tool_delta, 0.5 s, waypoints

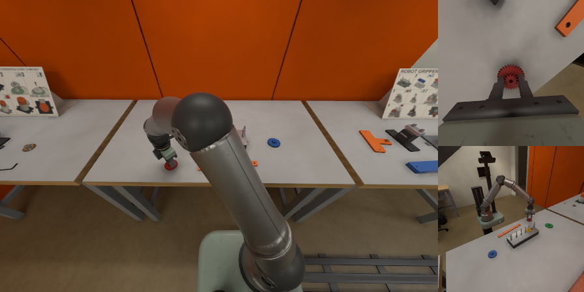R -236 581 407, 0 100 0, 72 0 -70, 30. Camera 615, 0 75 66, 100 0 0

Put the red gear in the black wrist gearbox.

R651522394500500500471
